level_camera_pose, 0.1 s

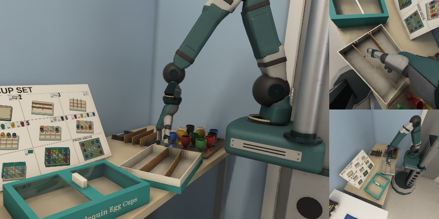R 63 255 855, 59 80 -13, -78 60 18, 0, tips 90 62 90, 23 68 99, 5 71 104. Base. Camera 354, 1 16 99, 100 -6 0
R516564464559580487422560518000t500500500i500500500m500500500 B500500500

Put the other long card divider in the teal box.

R516564464559580487422560518021t506467506
